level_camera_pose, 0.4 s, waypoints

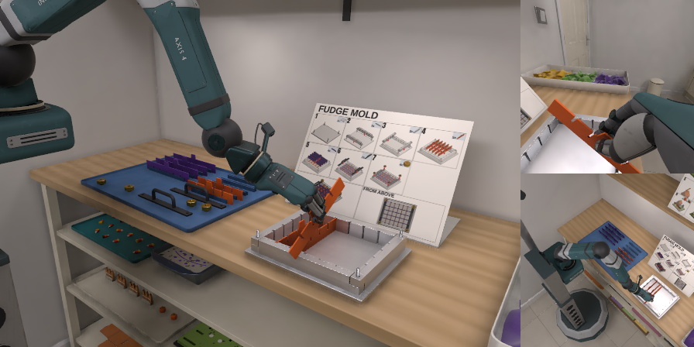R 109 339 742, 48 79 38, 63 -1 -78, 0, tips 15 39 124, 24 52 125, 6 53 125. Base. Camera 1309, 0 33 95, 100 0 0
R527585435548579538563499422000t500500500i500500500m500500500 B500500500

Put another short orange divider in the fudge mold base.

R532589441547579539566499425000t502512496i498493497m500495498
